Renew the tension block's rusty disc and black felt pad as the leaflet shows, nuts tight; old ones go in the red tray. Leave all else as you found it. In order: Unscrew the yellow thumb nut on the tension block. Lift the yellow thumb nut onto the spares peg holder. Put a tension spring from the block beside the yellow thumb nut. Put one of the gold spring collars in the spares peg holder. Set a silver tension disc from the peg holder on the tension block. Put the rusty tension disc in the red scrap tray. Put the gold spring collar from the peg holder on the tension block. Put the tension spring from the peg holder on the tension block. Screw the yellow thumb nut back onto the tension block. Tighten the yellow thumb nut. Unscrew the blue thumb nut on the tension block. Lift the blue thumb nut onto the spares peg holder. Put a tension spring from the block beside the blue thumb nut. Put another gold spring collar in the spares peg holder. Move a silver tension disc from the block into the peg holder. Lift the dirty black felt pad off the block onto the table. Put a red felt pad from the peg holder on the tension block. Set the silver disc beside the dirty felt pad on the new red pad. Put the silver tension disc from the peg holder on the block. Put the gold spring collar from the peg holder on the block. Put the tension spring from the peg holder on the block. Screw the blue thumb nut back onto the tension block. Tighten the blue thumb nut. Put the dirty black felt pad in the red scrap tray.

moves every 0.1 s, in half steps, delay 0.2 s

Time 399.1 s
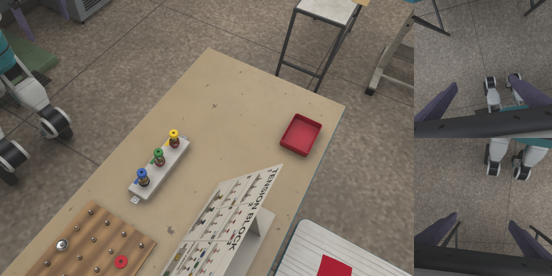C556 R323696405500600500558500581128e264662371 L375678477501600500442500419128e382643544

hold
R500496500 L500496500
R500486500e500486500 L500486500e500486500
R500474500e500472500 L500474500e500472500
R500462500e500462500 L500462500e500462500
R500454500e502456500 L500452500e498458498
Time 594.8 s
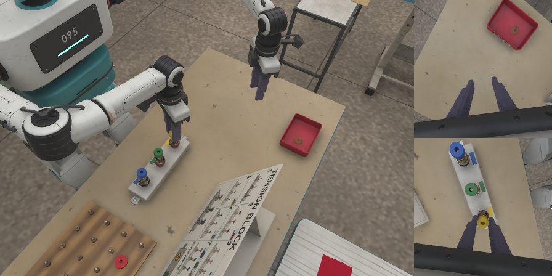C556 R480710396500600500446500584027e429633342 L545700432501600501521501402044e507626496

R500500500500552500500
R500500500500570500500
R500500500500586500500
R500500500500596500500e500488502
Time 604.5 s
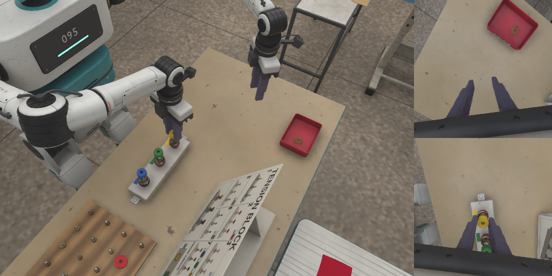C556 R481711395500600500565500424027e429626344 L545700432501600501521501402044e507626496

R500500500500554500500e500492502
R500500500500542500500e500494502
R500500500500530500500
R500500500500516500500
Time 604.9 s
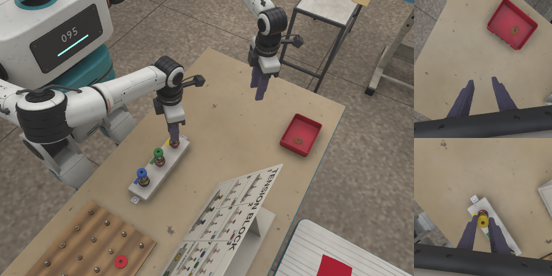C556 R481711395500600500527500404027e429624345 L545700432501600501521500402044e507626496

R500500500500508500500
hold
hold
R500500500500506500500
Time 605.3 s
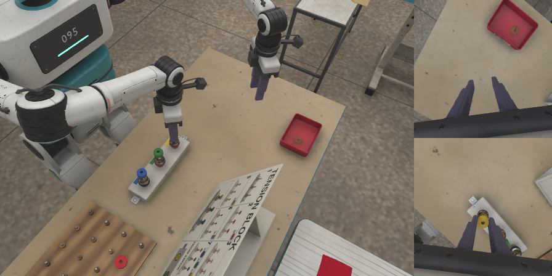C556 R481711395500600500518500402026e429623345 L545700432500600501521501402044e507626496

R500500500500510500500
R500500500500516500500
R500500500500522500500
R500500500500526500500
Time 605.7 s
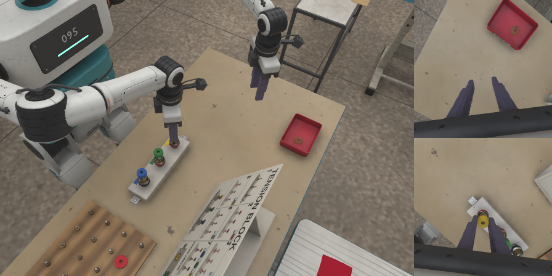C556 R481711395500600500514500401026e429623345 L545700432501600501521501402044e507626496

R500500500500528500500
R500502500500530500500
R502500500500530500500
R502500500500530500500
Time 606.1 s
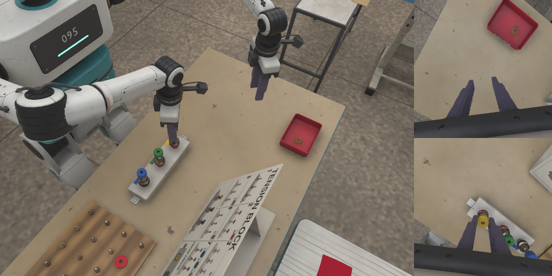C556 R480711395500600500497500400026e429623345 L545700432501600501521501402044e507626496

R502500500500530500500
R500500500500526500500
R500500500500522500500
R500500500500518500500
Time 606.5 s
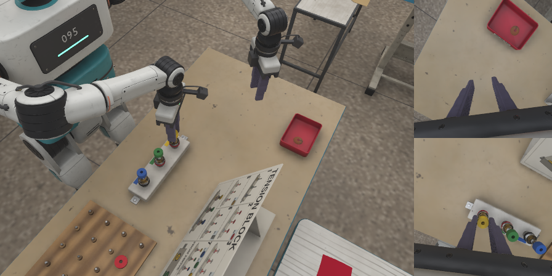C556 R481711395500600500476500403027e429622345 L545700432501600501521501402044e507626496

R500500500500512500500
hold
hold
R500500500500502500515
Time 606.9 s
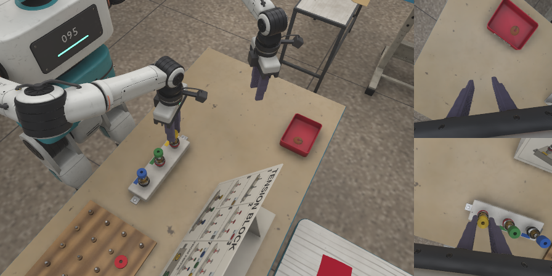C556 R481711395500600500466500406027e429621346 L545700432501600501521501402044e507626496

R500500500500502500513
hold
hold
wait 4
R500500500500502500500
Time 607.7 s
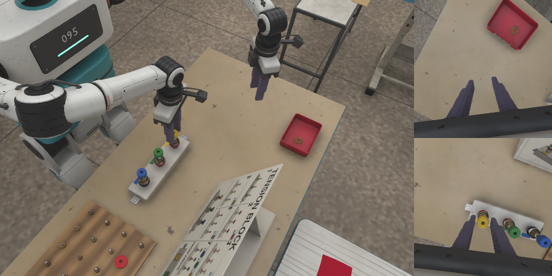C556 R481711395500600500466500406040e429621346 L545700432501600501521501402044e507626496

R500496500500504500500
R498490500500506500500
R498482500500512500500
R498474500500518500500
